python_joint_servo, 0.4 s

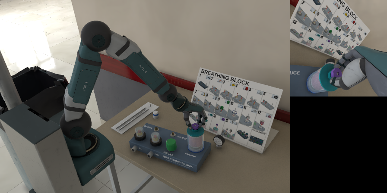R joints 32 19 129 -5 -6, 471 -240 177, -3 -6 -100, 89 -45 0, 24, tips 13 27 124, 21 65 125, 4 67 125. Torso joints 693. Base. Camera -354 -816 996, 58 61 -54, 66 -74 -12
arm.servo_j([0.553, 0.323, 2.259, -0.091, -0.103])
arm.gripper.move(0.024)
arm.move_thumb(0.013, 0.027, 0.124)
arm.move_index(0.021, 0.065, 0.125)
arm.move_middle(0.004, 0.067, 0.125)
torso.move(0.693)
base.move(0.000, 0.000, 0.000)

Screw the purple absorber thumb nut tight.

arm.servo_j([0.560, 0.327, 2.252, -0.079, -0.046])
arm.gripper.move(0.009)
arm.move_thumb(0.019, 0.046, 0.119)
arm.move_index(0.020, 0.056, 0.123)
arm.move_middle(0.004, 0.060, 0.123)
